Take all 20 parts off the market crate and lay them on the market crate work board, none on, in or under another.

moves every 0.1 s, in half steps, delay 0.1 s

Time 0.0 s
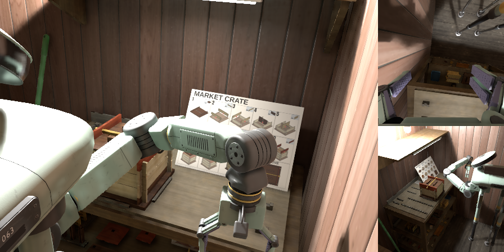C524 R532629376500600500402500519120e476595442

hold
R499496508
R498490518500502500497e483486508
R496480536e462466514
R494470554500504500497e448456516
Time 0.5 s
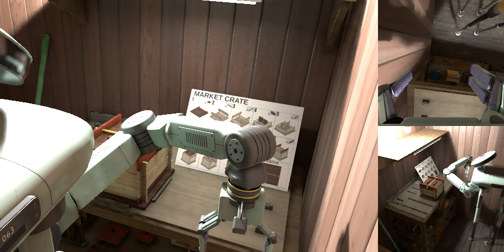C524 R531627379500600500402500520117e475594443

R494462570500504500500e447470520
R493458578500506500497
R494454584500506500500
R492456584500506500497
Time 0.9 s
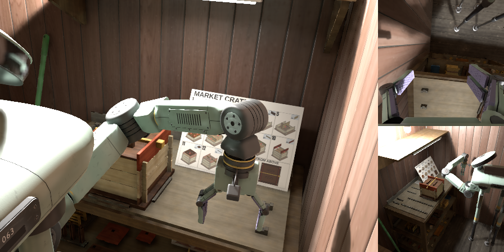C524 R530619393500600500403500523111e464588447

R492456582e454476511
R492456584502504500497e451464506
R490456581502506500500e459472505
R491456579500506500497
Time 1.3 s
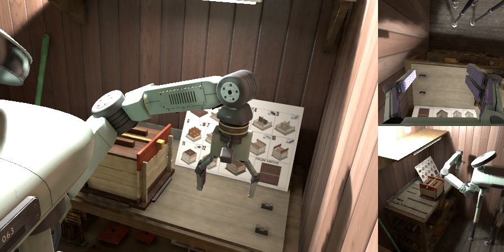C524 R528610411500600500404500526106e455584450

R492454582500506500500
R494454582502506500500e478482497
R493456578e475468491
R493458574502504500497e473460487
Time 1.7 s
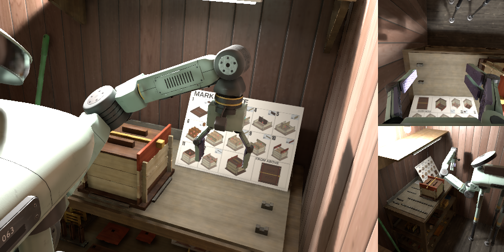C524 R526600428500600499405501531103e449581451

R495466562502504500500e479466487
R497478542e489476491
R499490522e495488493
hold
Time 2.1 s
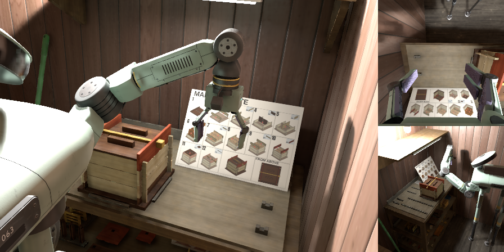C524 R525594439500600500406500533100e445575448

hold
R500500500
hold
R498500502500498500500
R498502504500494500497
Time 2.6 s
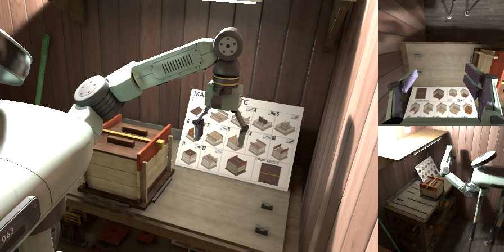C524 R525594439500600500405500532100e445574448

R495504509500486500500
R490504517500476500495
R487504521500470500500
R485504522500466500500
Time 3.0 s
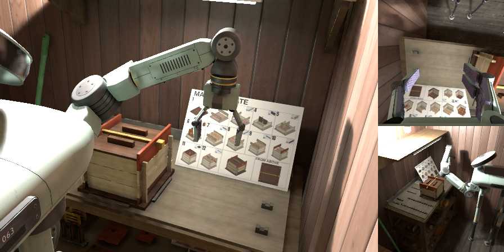C524 R524594442500600500402500520094e443574448

R485506522500466500500
R485506522500466500496
R485506522500466500500
R485504524500464500496
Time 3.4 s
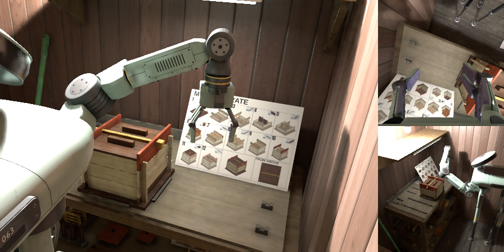C524 R521596447500600500400500496090e439573449

R485506524500466500500
R485506524500466500500
R485506522500466500500
R487504521500466500495
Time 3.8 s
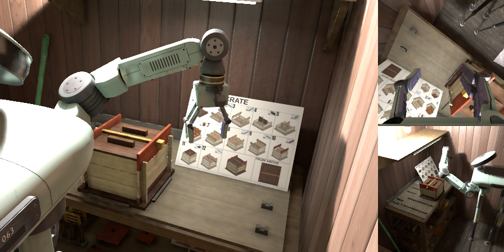C524 R517597452500600500404500471087e435573449

R487506523500466500500
R485506524500466500496
R485506524500466500500
R487504523500466500500
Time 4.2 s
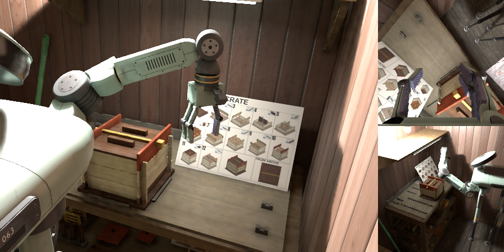C524 R514598457500600500415500448080e431572449

R487506523500464500500
R485506524500466500495
R485506524500466500500e488502503
R485504522500466500496e490502503
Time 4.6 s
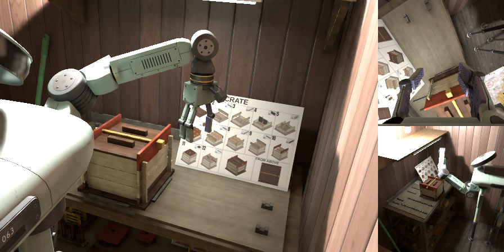C524 R511599462500600500431500428075e428571449

R485506522502466500500
R485506522502466500500
R485506522500466500500e490504503
R485506522500468500497e495516511
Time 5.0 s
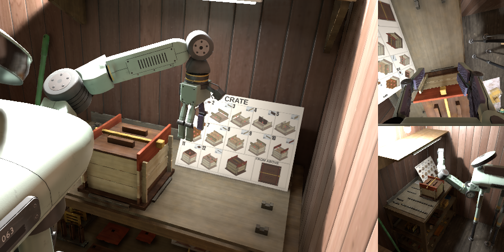C524 R508600466500600500451500413073e425571449

R488506519500474500500e497518512
R493504511500482500500e497510506
R495500505500490500500e500502502
hold
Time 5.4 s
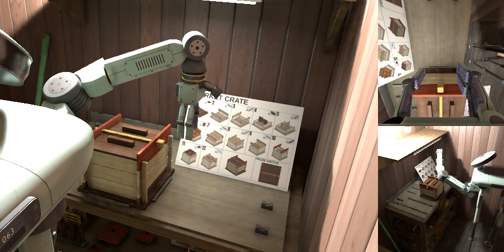C524 R506601470500600500466500406070e424574451

R500500500
hold
R500500500500500500503
R496502502
R490504503500500500491
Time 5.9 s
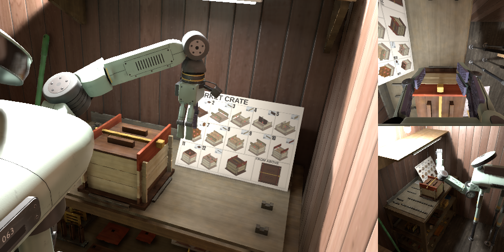C524 R505601470500600500467500406072e424574451

R479508508
R466512514500500500480
R455516519
R449518520500500502486
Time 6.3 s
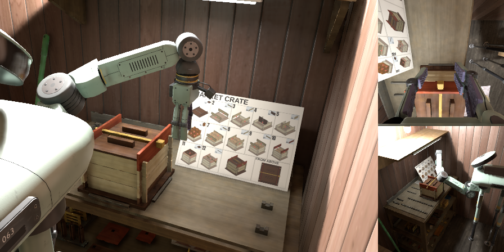C524 R499604472500600500467500406053e417575451

R451518520
R456518517500502500495
R464514514
R475508509
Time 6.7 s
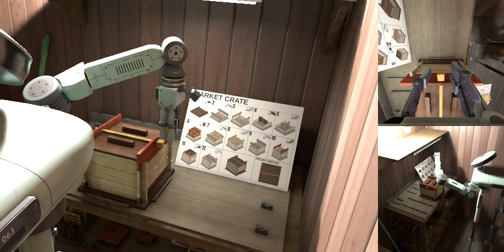C524 R490607476500600500466500406044e410577452

R485504506
hold
hold
hold
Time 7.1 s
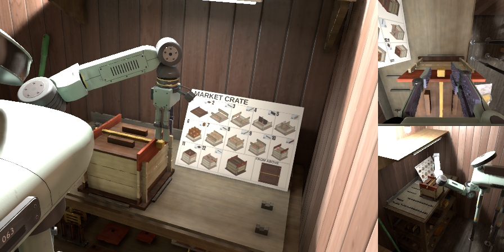C524 R488608477500600500466500406044e407578452

R500504500500498500503
R498510502500498500495
R496516502
R494522501498500500490
R494526501
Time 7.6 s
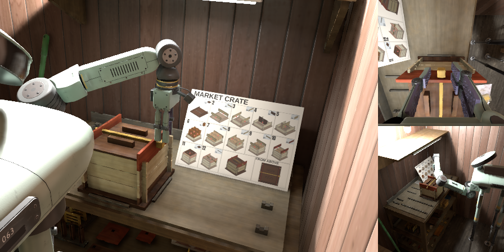C524 R487610477500600500467500406043e406579452

R496528502
R498528500
R498526500
R498518500
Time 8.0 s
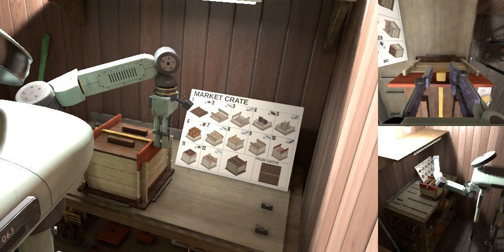C524 R486615477500600500467499406037e404582453

R500512500
hold
hold
hold
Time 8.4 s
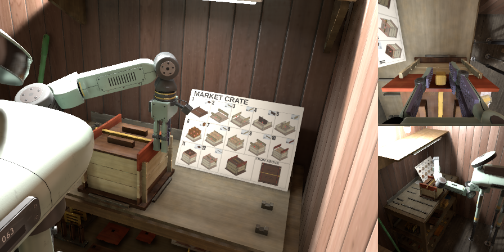C524 R486618477500600499467499406037e403583453

R500500500500500500479
hold
hold
hold
hold
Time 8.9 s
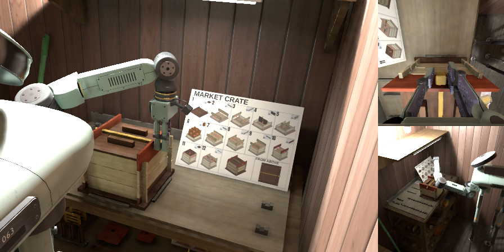C524 R486618477500600500467499406022e403583453

hold
hold
R500500500500500500493
hold
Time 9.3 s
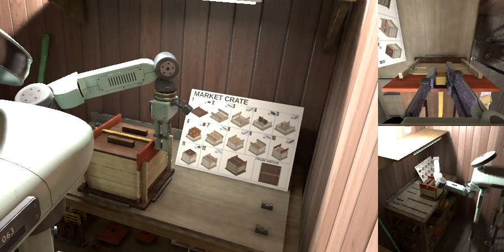C524 R486618477500600499467499406021e403583453

hold
hold
hold
R504500500
R508500499
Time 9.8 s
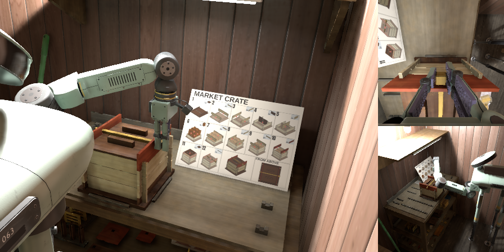C524 R486618477500600499467499406021e403583453

R515500496
R519500492
R521500490
R523500491
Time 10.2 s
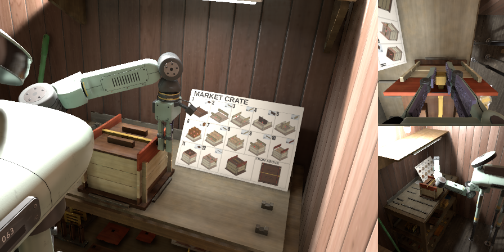C524 R489618476500600499467499406021e405583454

R525500491
R525500491
R525500491502500500504
R523500491
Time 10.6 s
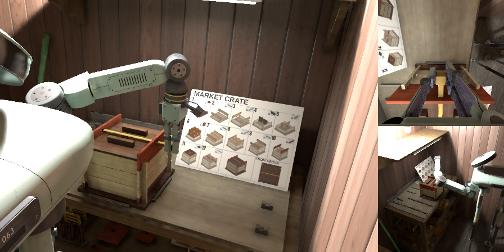C524 R495618474500600500467499406021e410582454

R523500491
R521500492
R517500494
R510500497
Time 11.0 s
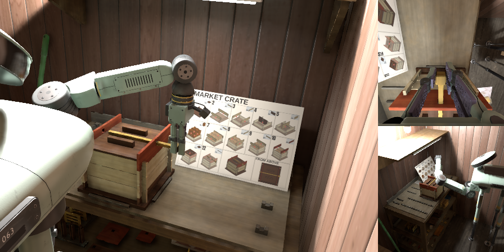C524 R499618472499600500467500406021e414582454

R504500498
hold
hold
R506500499
R513500495
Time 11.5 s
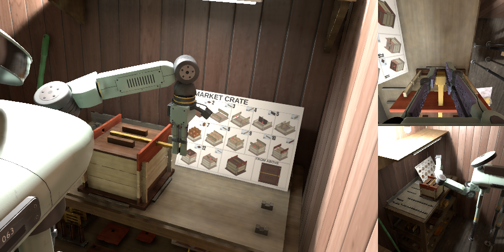C524 R500618472500600500467500406021e415582455

R525500491
R536500488
R540500487
R544500485
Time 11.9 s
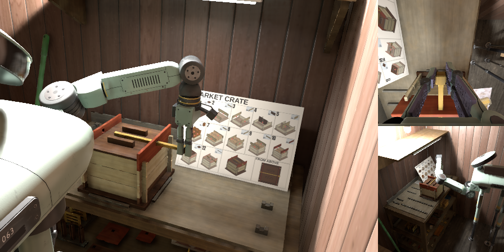C524 R505618471499600500467500406021e420581455

R544500483
R545500481
R544500483
R546500485
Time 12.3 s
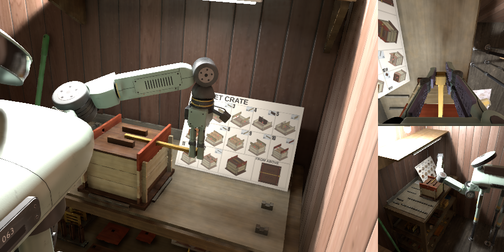C524 R514618467499600500467500406021e428581454

R546500485
R546500483
R546500483
R546500483
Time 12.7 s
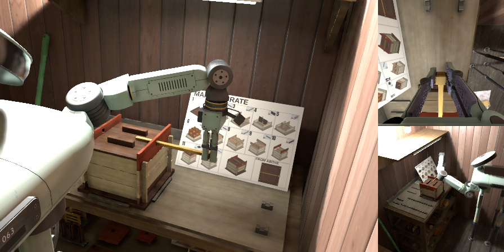C524 R524618464499600500467500406021e438581453

R546500483
R546500483
R544500483
R544500483
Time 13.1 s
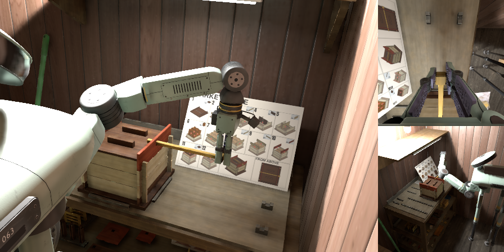C524 R533618461499600500467500406021e447581451

R542500485
R540500485
R529500489
R519500494
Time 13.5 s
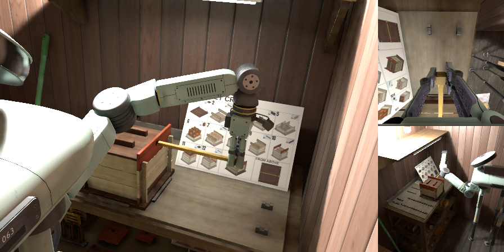C524 R542618457499600500467500406021e456582448

R508500499
hold
R500500500
hold
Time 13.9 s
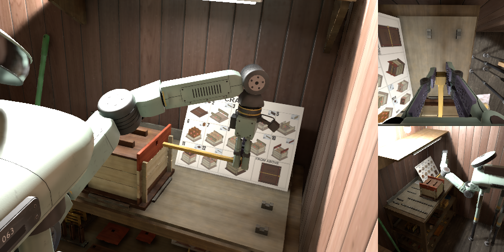C524 R545618457500600500467500406021e459582447

hold
R500502496500504500500
R503502492500510500500
R506504485500520500500
R507506477500528500500
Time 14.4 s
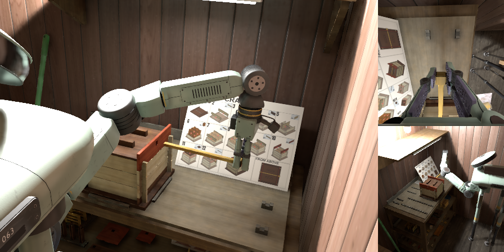C524 R545619455500600500462500407021e459582447

R507508473500532500500
R509506473498534500500
R509506473498534500500
R509508471500536500500
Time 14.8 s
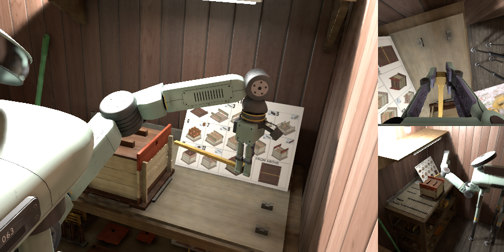C524 R548620449500600500439500421021e460584447

R509508471500534500500
R509508471500534500500
R507508471500534500500
R507508471500534500500
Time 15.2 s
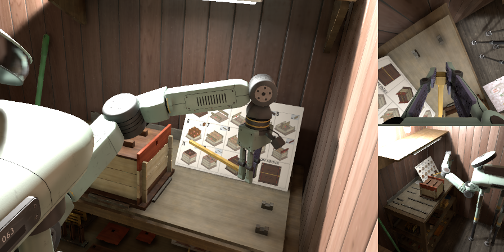C524 R549622444500600500423500436021e462585447

R509508473500534500500
R509508473500534500500
R509508473500536500500
R509508471500536500500
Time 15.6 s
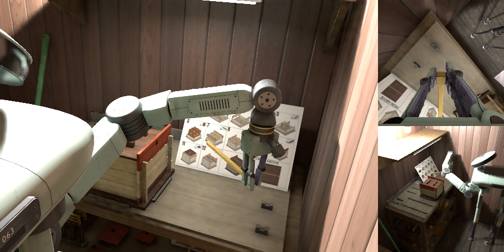C524 R551624438500600500410500457021e464586447

R509508471500534500500
R509508471500534500500
R509508473500534500500
R509508473500534500500
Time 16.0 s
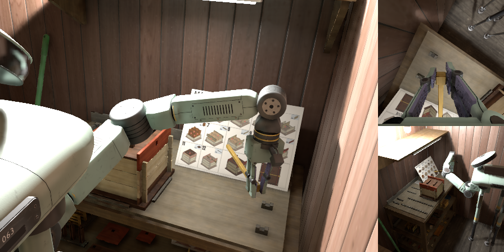C524 R553625432500600500402500482021e467588446

R507508473500534500500
R507508471500534500500
R509508471500534500500
R511508473500534500500
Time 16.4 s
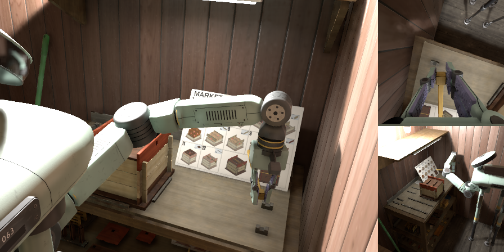C524 R555627426500600500400500507021e469589445

R509508475500534500500
R507506475500530500500
R504504482500522500500
R503504488500514500500
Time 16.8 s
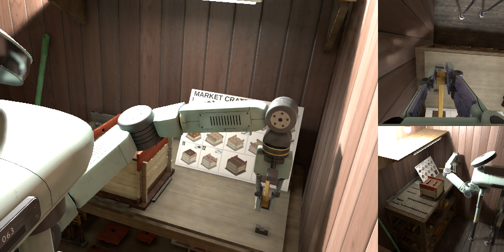C524 R557628420500600500404500529021e472591443

hold
R500500498500502500500
hold
hold
Re494484497
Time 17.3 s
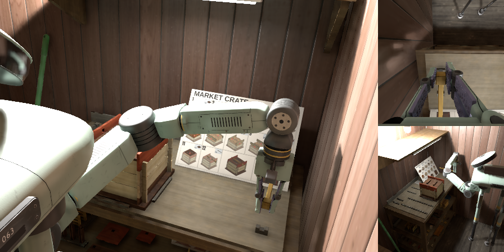C524 R557629419500600500406500533021e473591443

Re489462491
Re484446484
Re482442480
Re484442478
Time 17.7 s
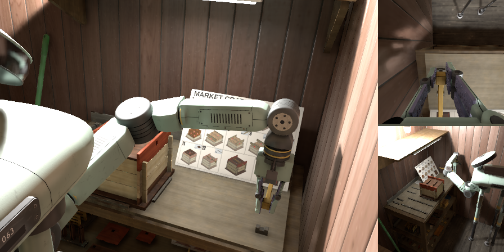C524 R557629419500600500406500533021e470582440

Re487444474
Re490462481
hold
hold
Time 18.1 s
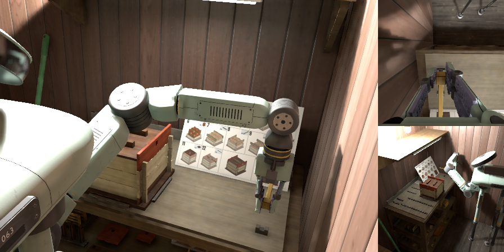C524 R557629419500600500406500533021e468574437

hold
R500510500
R500522500e503520512
R502540502e505542525
R502552502e508560531
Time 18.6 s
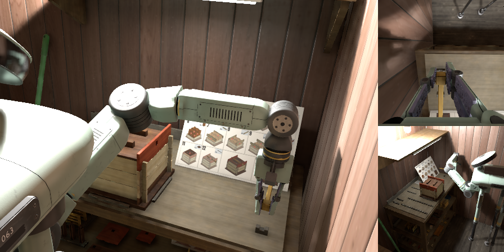C524 R557631419500600500406500533021e469576438

R502562502e510570533
R502564502e507562529
R502558502e504542519
R500552502e501528510
